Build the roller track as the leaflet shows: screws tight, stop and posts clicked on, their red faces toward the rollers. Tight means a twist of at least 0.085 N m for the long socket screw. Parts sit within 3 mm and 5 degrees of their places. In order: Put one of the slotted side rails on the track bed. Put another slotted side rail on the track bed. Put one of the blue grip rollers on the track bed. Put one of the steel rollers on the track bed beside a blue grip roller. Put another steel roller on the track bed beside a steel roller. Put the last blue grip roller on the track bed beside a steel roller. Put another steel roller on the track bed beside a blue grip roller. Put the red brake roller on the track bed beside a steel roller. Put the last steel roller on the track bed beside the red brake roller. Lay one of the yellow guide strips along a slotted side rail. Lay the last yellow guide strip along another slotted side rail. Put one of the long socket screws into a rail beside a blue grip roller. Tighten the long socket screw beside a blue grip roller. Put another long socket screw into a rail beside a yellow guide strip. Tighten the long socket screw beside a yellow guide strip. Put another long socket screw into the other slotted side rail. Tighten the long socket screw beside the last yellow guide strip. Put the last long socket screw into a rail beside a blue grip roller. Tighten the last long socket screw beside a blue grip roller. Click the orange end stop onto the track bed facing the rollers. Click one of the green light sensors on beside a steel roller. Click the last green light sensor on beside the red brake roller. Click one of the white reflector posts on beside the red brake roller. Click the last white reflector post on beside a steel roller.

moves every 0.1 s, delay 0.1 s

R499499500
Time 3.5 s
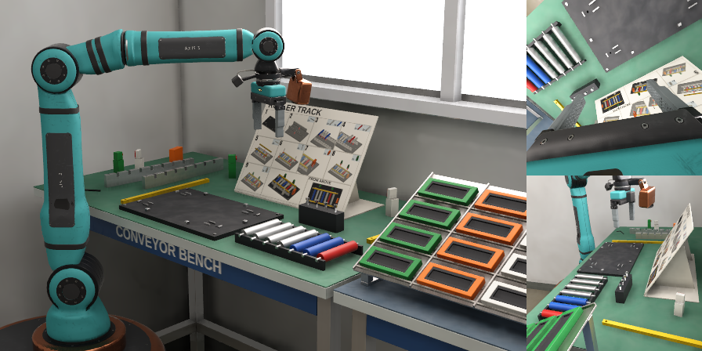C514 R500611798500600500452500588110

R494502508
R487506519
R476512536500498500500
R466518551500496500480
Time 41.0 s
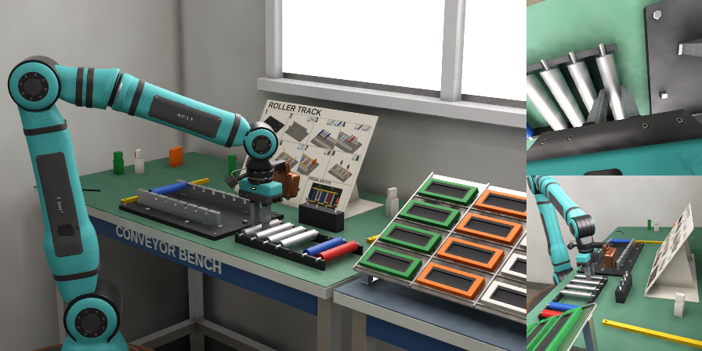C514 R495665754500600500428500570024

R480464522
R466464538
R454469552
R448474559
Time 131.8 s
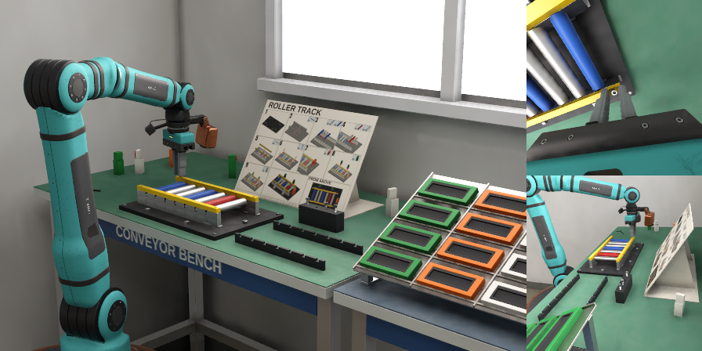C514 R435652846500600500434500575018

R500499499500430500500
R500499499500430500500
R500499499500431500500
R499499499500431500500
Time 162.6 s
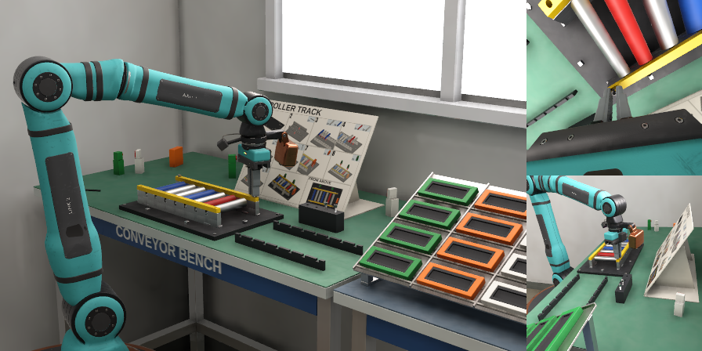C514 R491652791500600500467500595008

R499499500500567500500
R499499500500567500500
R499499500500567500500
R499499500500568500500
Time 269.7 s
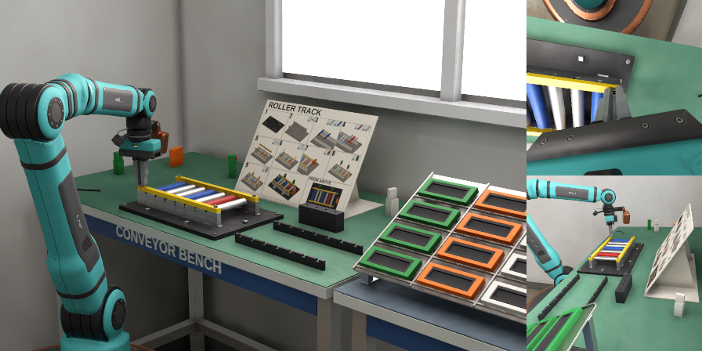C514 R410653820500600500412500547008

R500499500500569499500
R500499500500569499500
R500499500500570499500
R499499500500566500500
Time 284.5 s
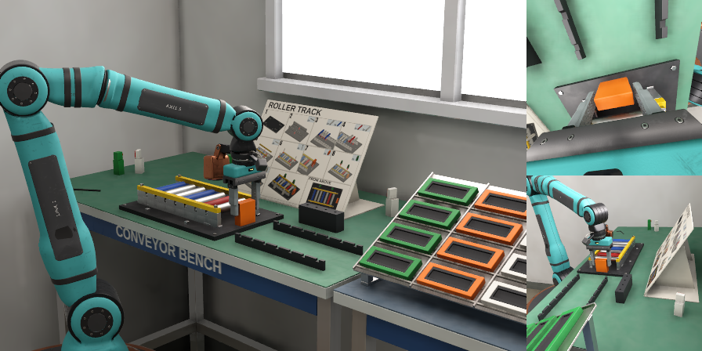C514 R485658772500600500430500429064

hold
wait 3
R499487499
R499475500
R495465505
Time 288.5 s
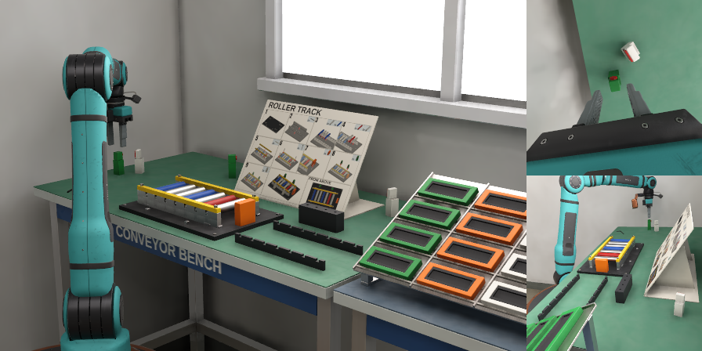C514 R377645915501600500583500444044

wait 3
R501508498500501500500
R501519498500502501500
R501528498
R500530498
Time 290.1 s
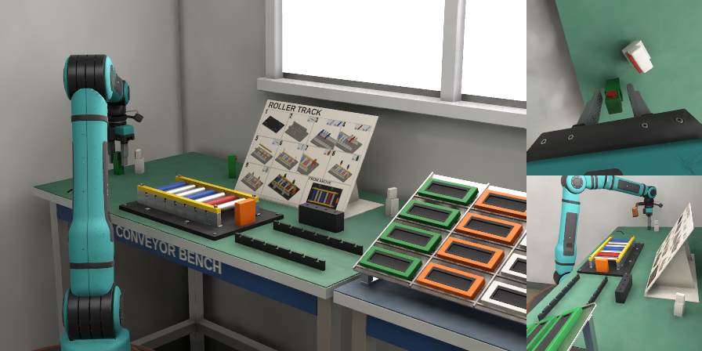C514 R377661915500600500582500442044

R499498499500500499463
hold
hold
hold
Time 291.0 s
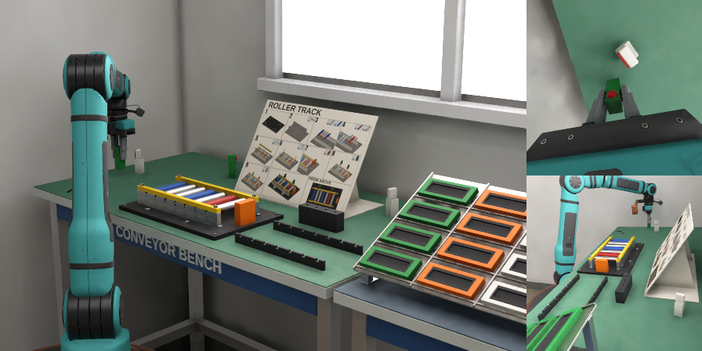C514 R380654913500600500577500436025

R549469450500564500500
R550476448500568500500
R551480447500570500500
R552485445500570499500
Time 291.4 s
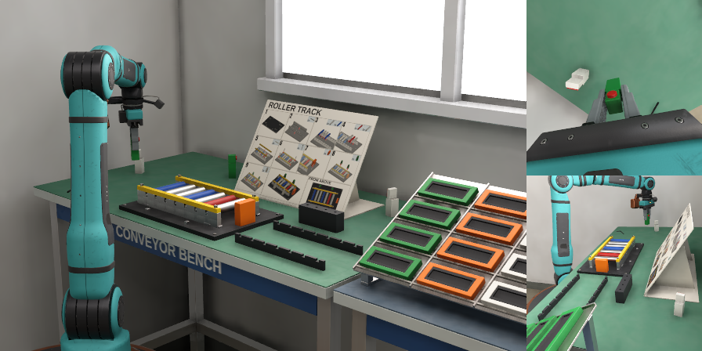C514 R394644899500600500526500404025

R552488445500570499500
R553493444500570499500
R553497445500570499500
R553501445500570499500
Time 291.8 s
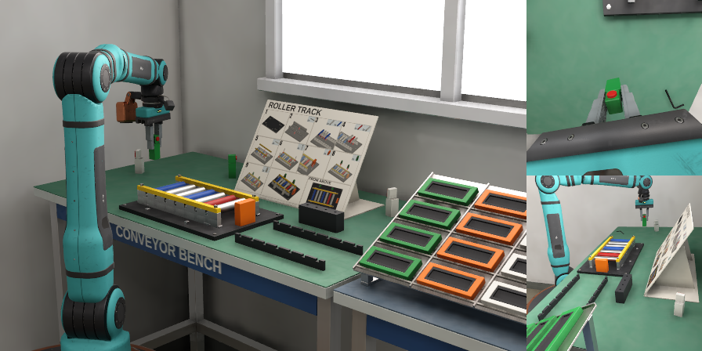C514 R414639879499600500437500422025

R552505445499570499500
R552509445499571500500
R552513445499570499500
R552517447500567499500
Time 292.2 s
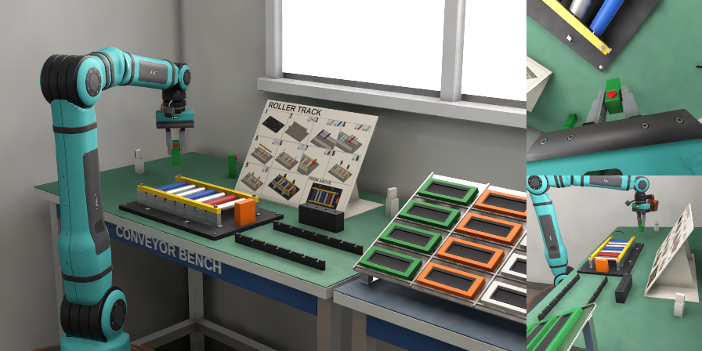C514 R433641861499600500400499495025

R549521449499560499500
R540523458499543499500
R529522469499525499500
R517514482499510498500
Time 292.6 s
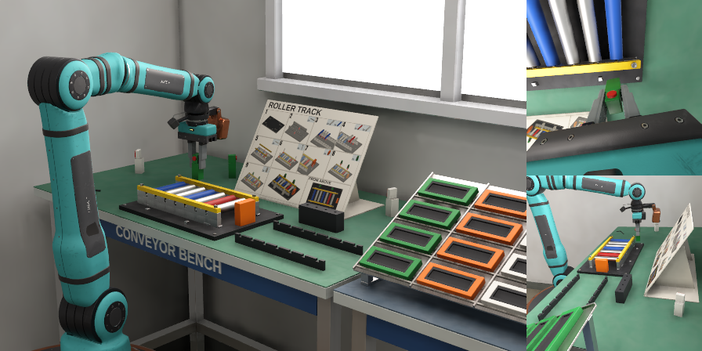C514 R450648844498600500422499563025

hold
R502501498500501499500
hold
hold
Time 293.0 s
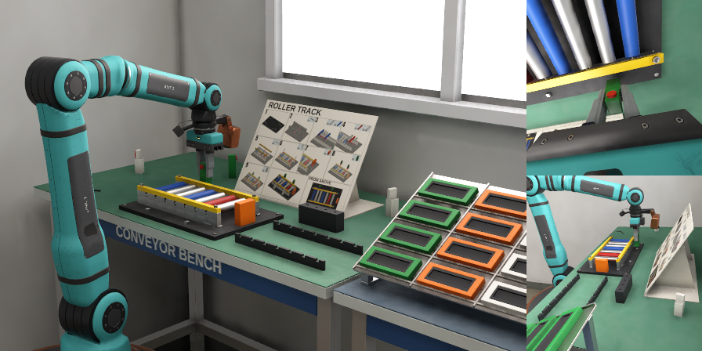C514 R454652840500600499428500570025

R499504499
R499508499
R499510499
R499509499
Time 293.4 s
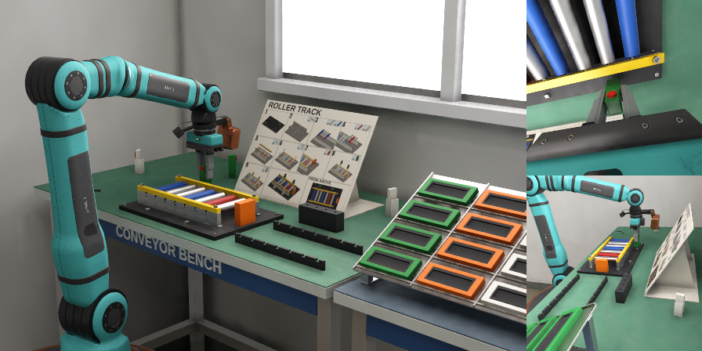C514 R454653840500600500429500570025

R499508499
R499507499
hold
hold
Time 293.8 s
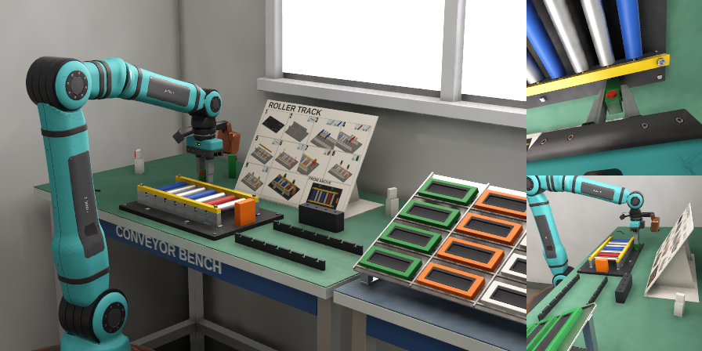C514 R454657840500600500429500570025

hold
R500499499
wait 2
R499502499
R499505499
R499507499
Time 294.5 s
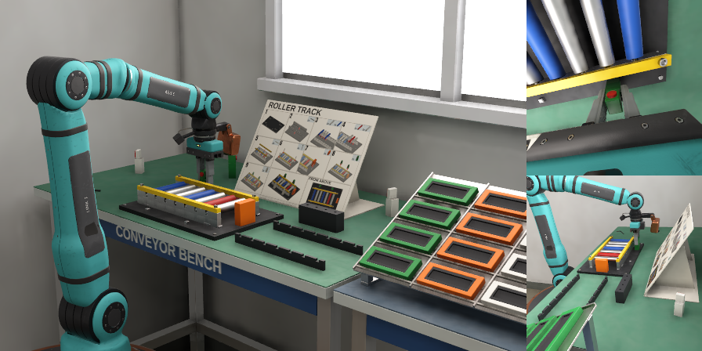C514 R454657840500600500429500570025

R500508499
hold
R500506499
R499502499
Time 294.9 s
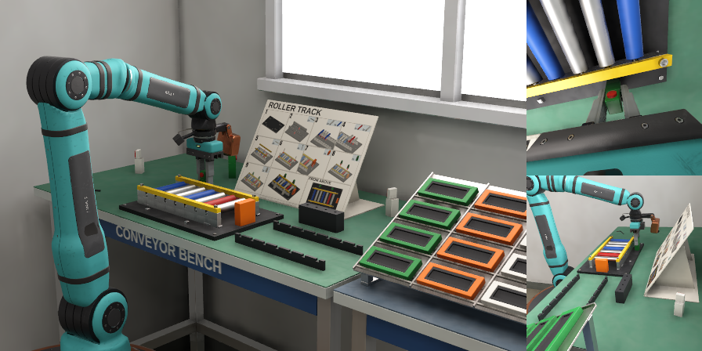C514 R454658840500600500429500570025

R499497499
R499496499
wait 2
R500497499500500500510
R500499499500500500509
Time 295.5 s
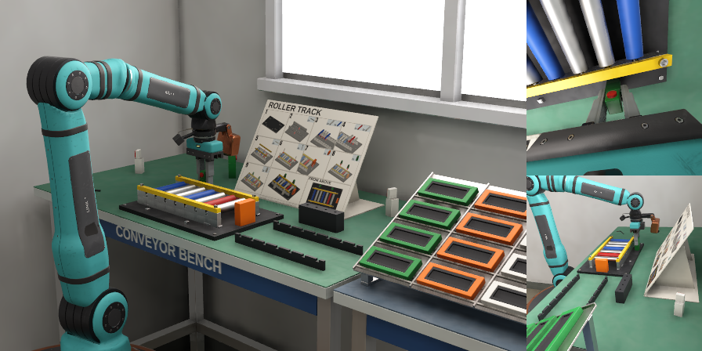C514 R454658840500600500429500570028

hold
hold
hold
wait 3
R499487499
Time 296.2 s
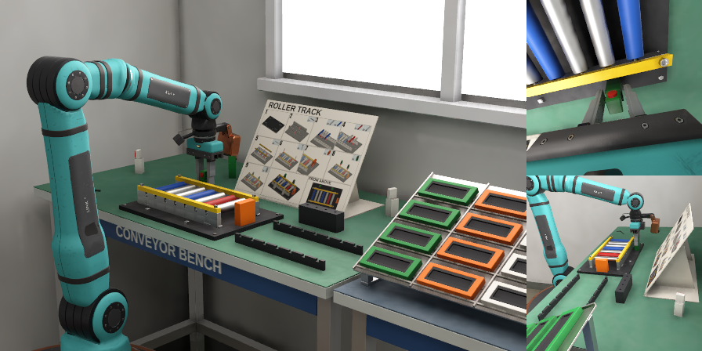C514 R454658840500600500429500570034

R499474499
R499461500500499500500
R499455502500496500500
R497447512500481500500
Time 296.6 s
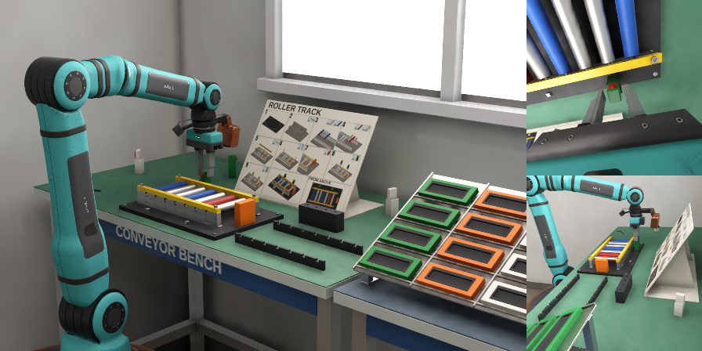C514 R454649840500600500428500570034

R494441524500464500505
R494443541500447500500
R497451554500437500504
R507466565500432500500
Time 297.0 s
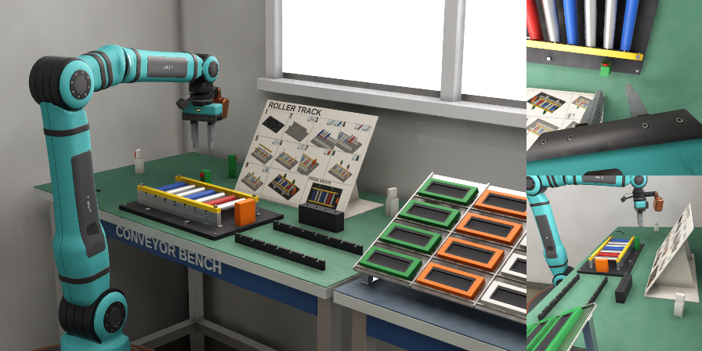C514 R453630849501600500406501533043

R516479571500431500500
R524493573500431501500
R529503573500431501500
R532512570500430501500
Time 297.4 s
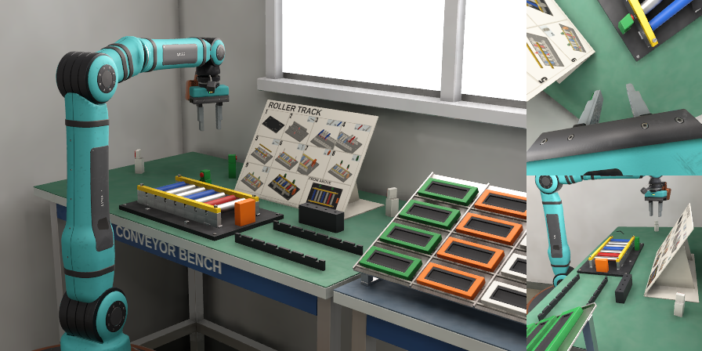C514 R458623873500600500411500454043

R533521567500431500500
R530533558500433500500
R524544547501439500500
R516546530501455500500
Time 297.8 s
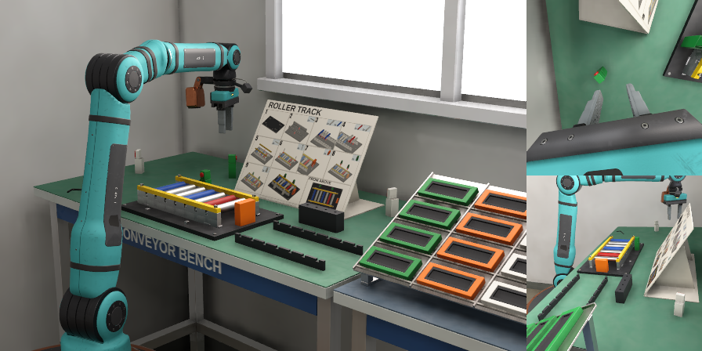C514 R468631896500600499473499404043

R508540516501473500500
R503524505
hold
hold
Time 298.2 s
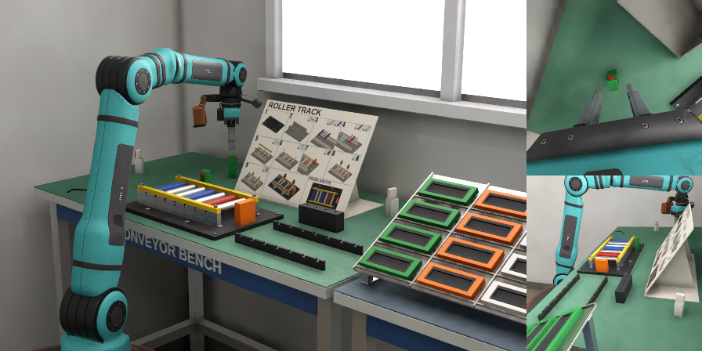C514 R471645902500600500506500400043

R500499499500500500500
hold
R500500499
R499508500
R499517501
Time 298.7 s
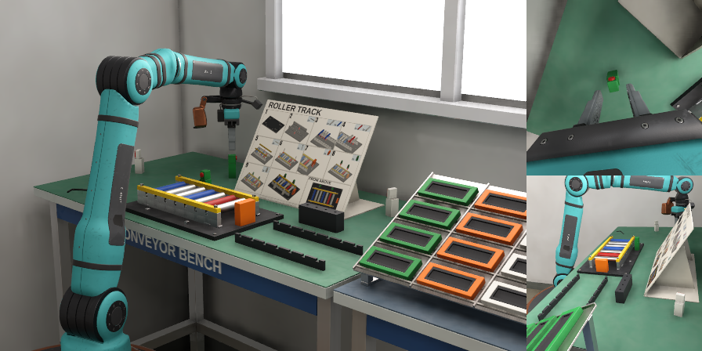C514 R471645902500600500506500400043

R499527501
R499531500
R499530499
R499527499
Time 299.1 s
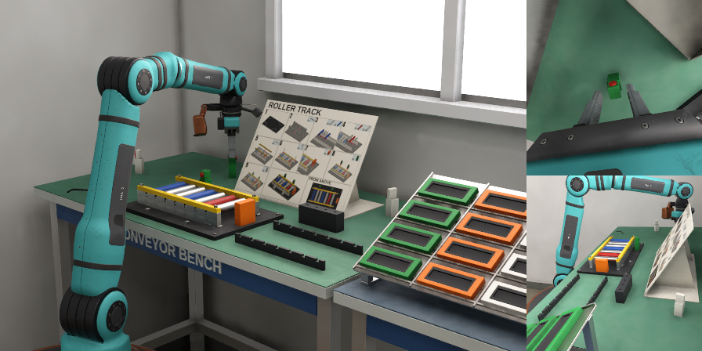C514 R471653903500600500506500400043

R500517499
hold
hold
hold
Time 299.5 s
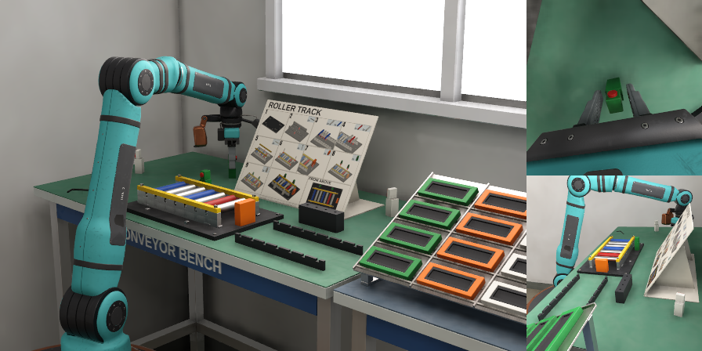C514 R471660903500600500506500400043

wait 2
R499499499500501500460
R499499499500501500460
R499499499500500500460
R500498499500500500475
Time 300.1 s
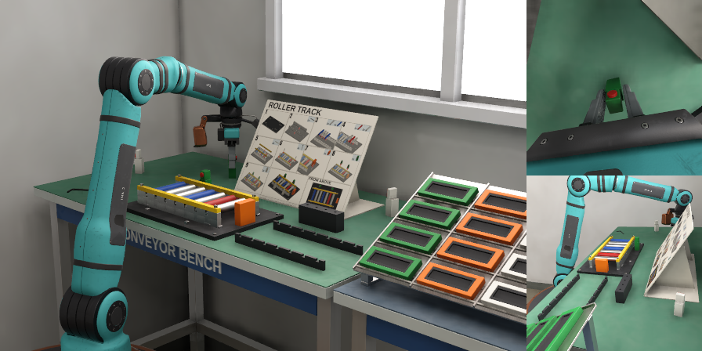C514 R471660903500600500505500400025

hold
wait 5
R499498498
hold
hold
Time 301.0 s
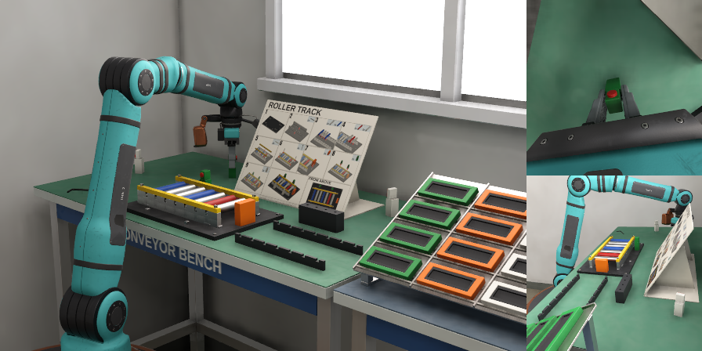C514 R471660903500600499505499400025

hold
hold
R496488497
R491479493501501500500
R478474481501507499500
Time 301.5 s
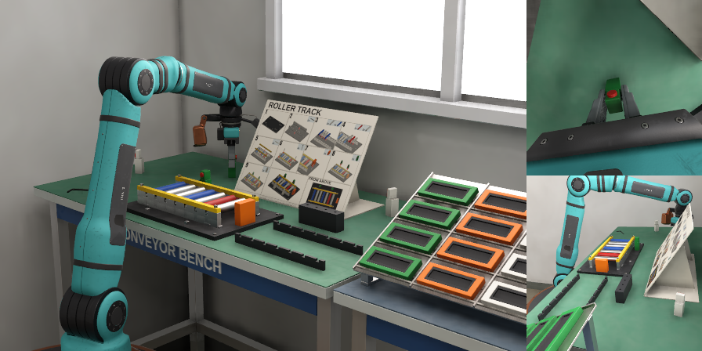C514 R471659902500600499505499400025

R468476466501516500500
R470479447500532500500
R481481433500548500500
R498483425500559501500
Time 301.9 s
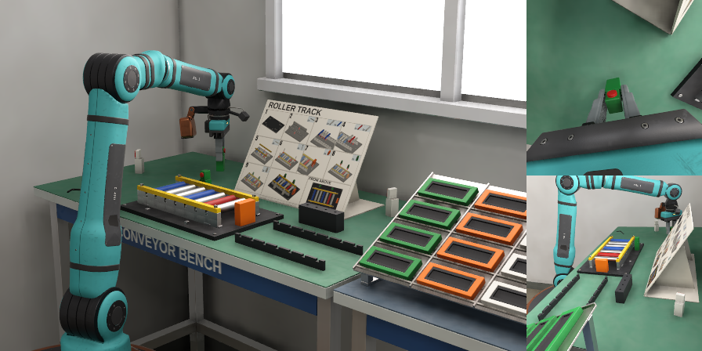C514 R462651890500600500481500402025

R511484422500564501500
R520487422500566500500
R525492422499566500500
R527501422499566500500
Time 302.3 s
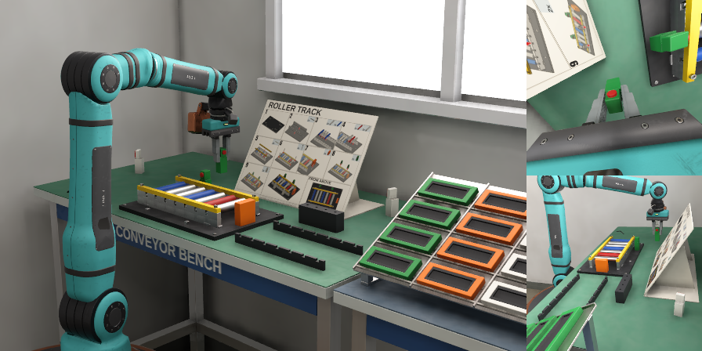C514 R466647864499600501419500442025

R528509422499566500500
R527513422499566499500
R525511422499565499500
R524505423499560499500
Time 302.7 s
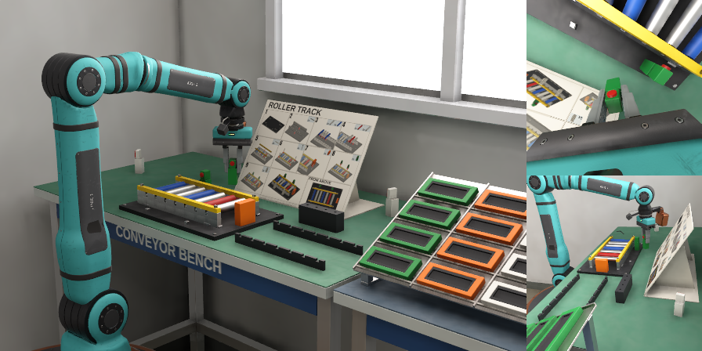C514 R476650838499600501401499517025

R522500427499552499500
R518500440499535499500
R512502456499519499500
R507504475
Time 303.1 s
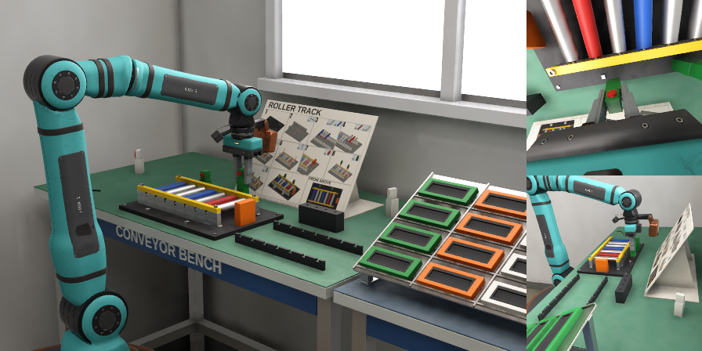C514 R483651815500600501427499568025

hold
hold
hold
hold
hold
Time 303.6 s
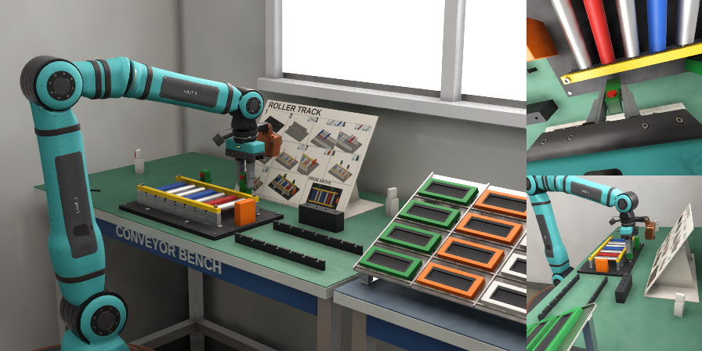C514 R484652810500600500428500570025

hold
hold
R499499500
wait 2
R500504500
R499508500
R499511500
R499509499
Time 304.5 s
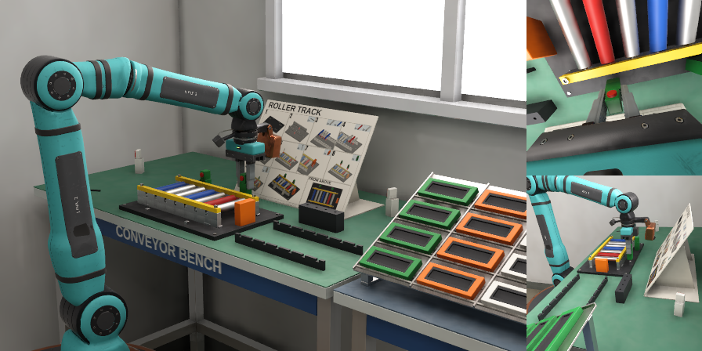C514 R485653811500600500428500570025

R499508499
R500506499
R499504500
hold
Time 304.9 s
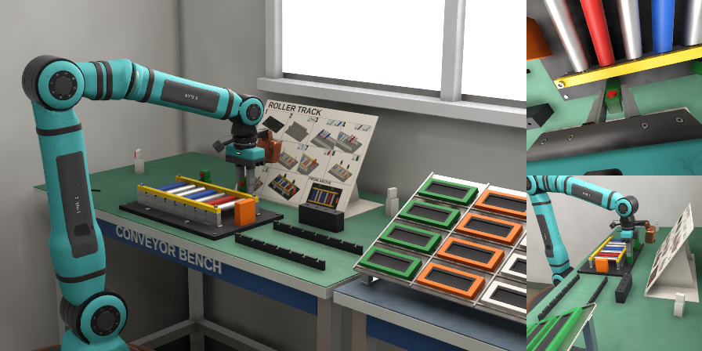C514 R484656810500600500428500570025

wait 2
R500502499
R500505499
R500507499
R499508499
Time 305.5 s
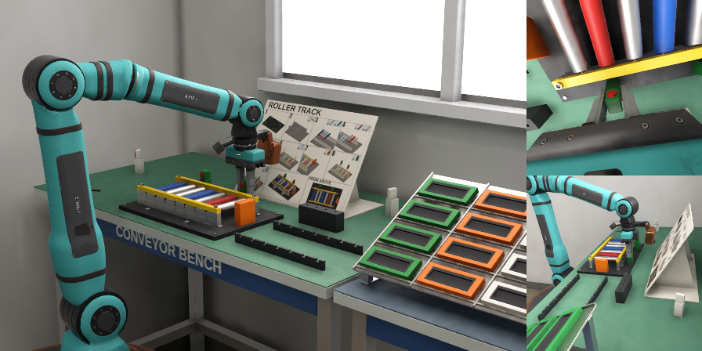C514 R484657811500600500428500570025

hold
hold
R499502499
R499497499
R499496499
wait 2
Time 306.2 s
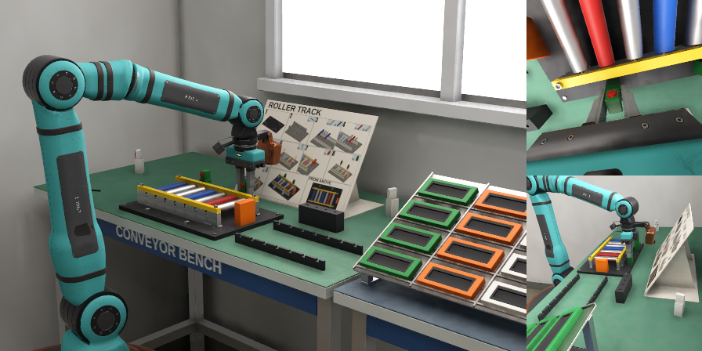C514 R484657811500600500428500570025

R499498499500500500510
R499499500500500500509
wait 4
R500499499
hold
hold
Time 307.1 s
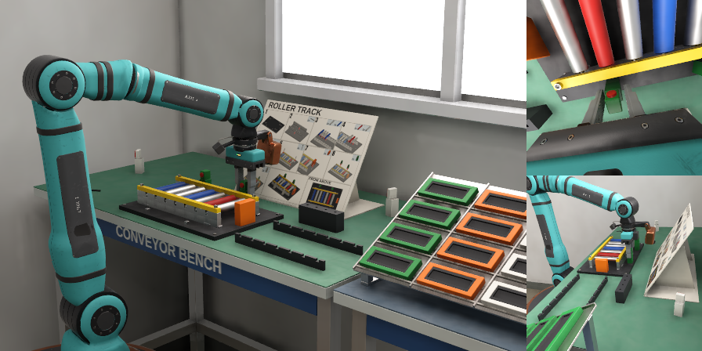C514 R484657811500600500428500570034

hold
R499487500
R499474499
R500460499
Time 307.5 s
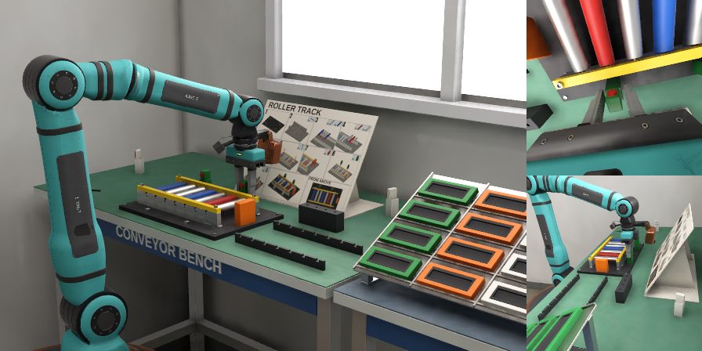C514 R484656811500600500428500570034

R503453497500502500500
R513448490499509502500
R526446480497518504503
R543452469496528506500
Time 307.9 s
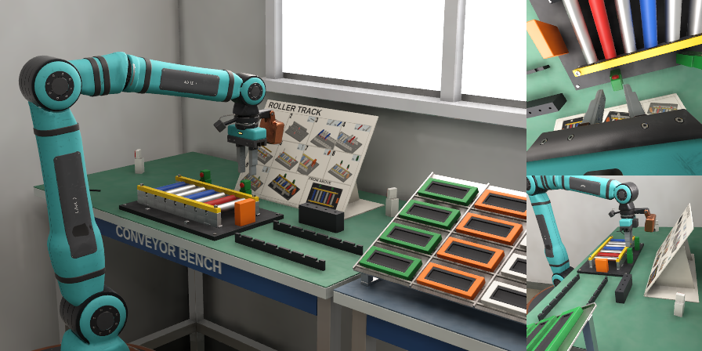C514 R487640809499600500432499574034

R556462462495535507503
R566475459495539508500
R571484460496540509504
R575492465497540510500
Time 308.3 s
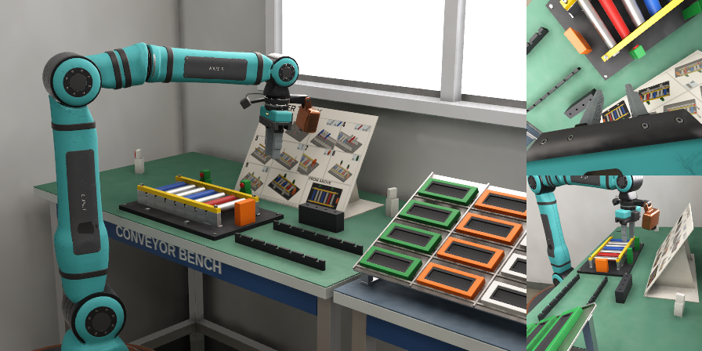C514 R506627797490599497467499594043

R578498471498540510500
R581504478499540510500
R582509485501540509500
R583513490502540509500
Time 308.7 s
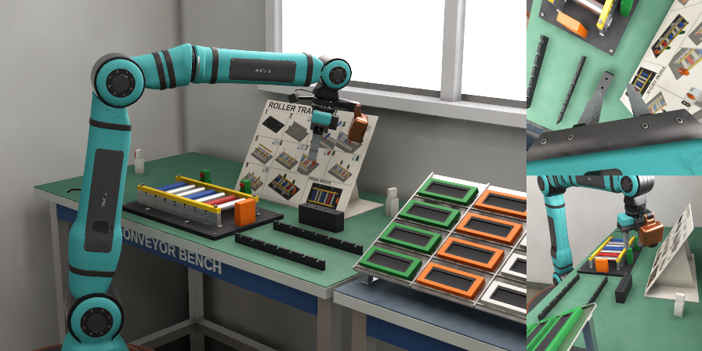C514 R533626789478597504514500599043

R582516495503540509500
R583519499504540509500
R582522502505540508500
R580526505506538506500
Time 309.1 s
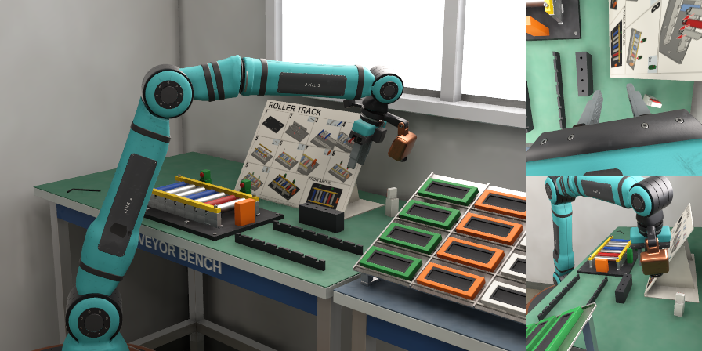C514 R562632787472594519558500581043

R574530507506534505500
R556531509505524503500
R536529509503514501500
R517519507
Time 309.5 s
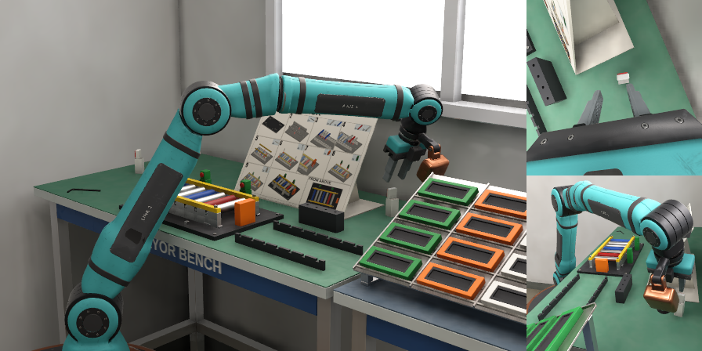C514 R586642790476591535584501555043

hold
R501502502
hold
R499499501500500500500
R498501501
